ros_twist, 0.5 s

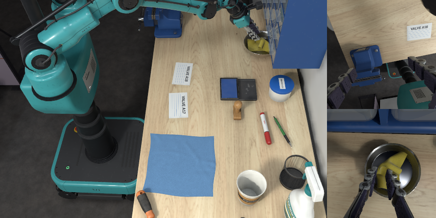R 819 177 71, 52 14 -84, -7 -97 -21, 22. L 475 221 241, 0 0 -100, 0 -100 0, 116. Camera 599 -1018 1134, -11 59 -80, 99 8 -9

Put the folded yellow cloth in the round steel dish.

right_twist: {linear: {x: -0.103, y: -0.051, z: 0.144}, angular: {x: -0.05, y: 0.22, z: 0.00}}
right_gripper: {position: 0.022}
left_twist: {linear: {x: -0.001, y: 0.000, z: 0.000}, angular: {x: 0.00, y: 0.00, z: 0.00}}
left_gripper: {position: 0.116}
